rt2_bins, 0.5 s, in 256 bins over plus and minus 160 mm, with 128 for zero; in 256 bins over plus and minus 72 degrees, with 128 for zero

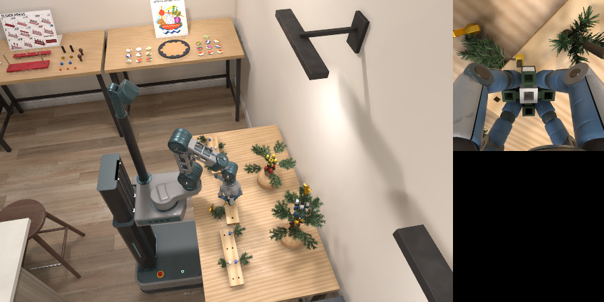R 427 -44 94, 0 0 -100, 100 1 0, 27, tips 0 -23 157, 23 0 157, 0 23 158, -23 0 158. Base. Camera 303 -984 1665, 7 63 -77, 99 -12 -1

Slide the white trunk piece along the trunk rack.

0 128 128 132 128 128 128 238 128 131 127 125 128 126 128 124 126 131 128 127 128 128 128
